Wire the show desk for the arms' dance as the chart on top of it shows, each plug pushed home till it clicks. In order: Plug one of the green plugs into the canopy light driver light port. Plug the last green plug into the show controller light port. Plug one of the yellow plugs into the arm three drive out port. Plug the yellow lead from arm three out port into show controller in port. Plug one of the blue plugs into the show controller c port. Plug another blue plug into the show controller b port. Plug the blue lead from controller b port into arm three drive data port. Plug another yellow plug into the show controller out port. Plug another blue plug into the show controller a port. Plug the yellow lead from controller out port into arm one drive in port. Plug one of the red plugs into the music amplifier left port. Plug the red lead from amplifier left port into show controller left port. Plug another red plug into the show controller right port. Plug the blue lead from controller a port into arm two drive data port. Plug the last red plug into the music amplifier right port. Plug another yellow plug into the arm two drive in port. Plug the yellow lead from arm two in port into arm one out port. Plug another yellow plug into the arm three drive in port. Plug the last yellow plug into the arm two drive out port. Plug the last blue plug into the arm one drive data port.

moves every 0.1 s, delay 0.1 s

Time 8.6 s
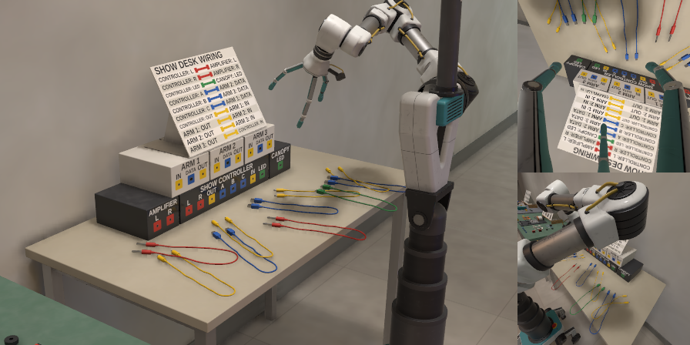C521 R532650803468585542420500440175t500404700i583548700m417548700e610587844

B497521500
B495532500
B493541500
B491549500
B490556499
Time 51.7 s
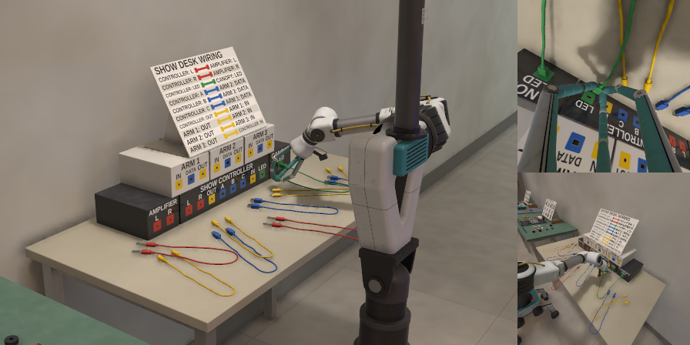C521 R517727840448580530449499414007t500479698i501502698m494502700e628648765

R497499501
R494499503
R490499506501499501500
R488499508
R488499508502499501500
R488499507
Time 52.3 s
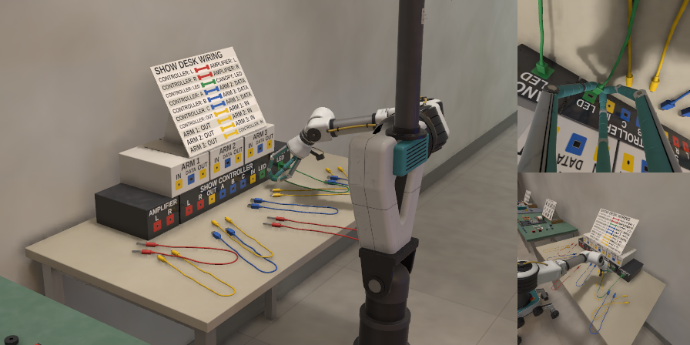C521 R514728842447579530449500414007t500479698i501502698m494502700e625649765

R489499506501500501500
R492498505501500501500
R494498503
R496498502
R496498501
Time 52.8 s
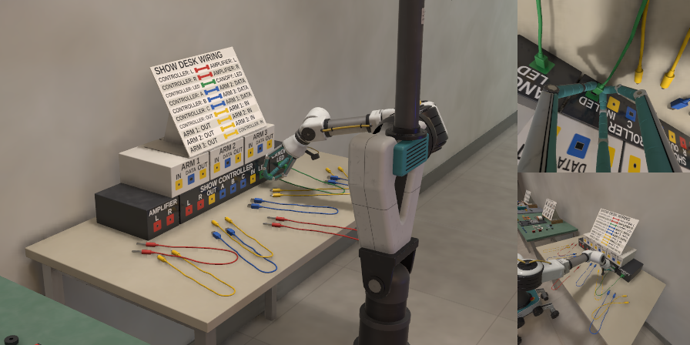C521 R510728845446578531450500414007t500479698i501502698m494502700e620651766

R496499500
R496499500
R496499501t500522493i472483484m533483482
Rt500525491i469481481m536481479
Rt500528490i466479478m539479476
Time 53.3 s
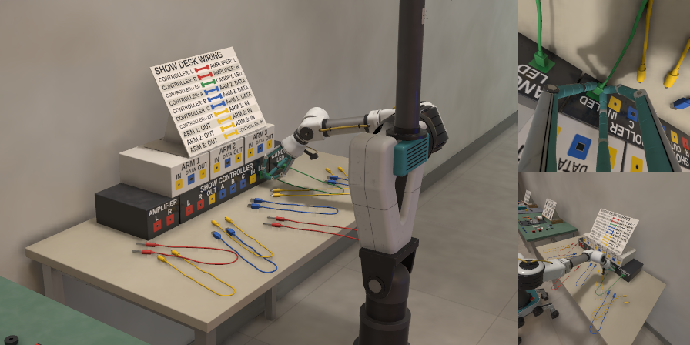C521 R509728846447579531450500414006t500479698i501502698m495502700e619651766

hold
hold
R499498498
R500498497
R502498496
R503498496
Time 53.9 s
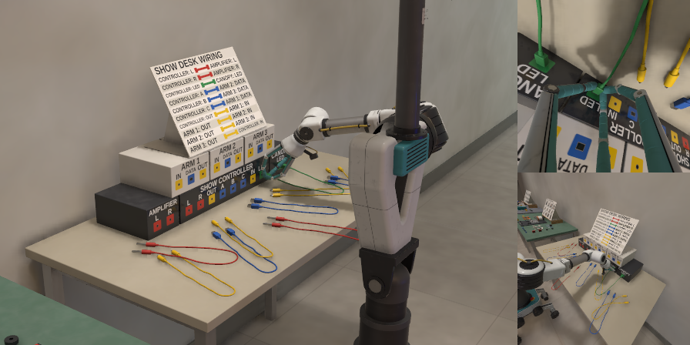C521 R509728846447579531450500414006t500479698i501502698m494502700e619651766

Rt500524492i470481482m536481479
Rt500519494i476484487m529485484
hold
Rt500519494
hold
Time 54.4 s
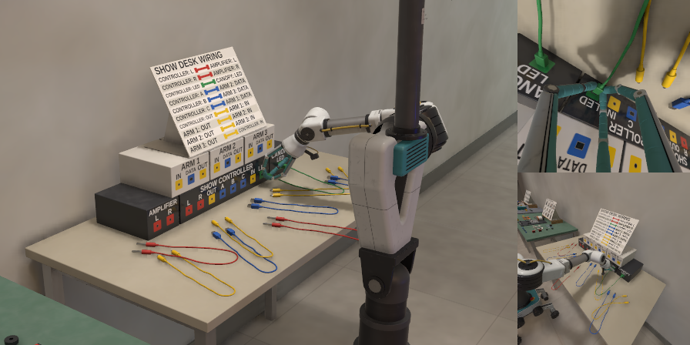C521 R510728845446578531450500414007t500479698i501502698m494502700e620651766

hold
hold
R502498497
hold
R501498498
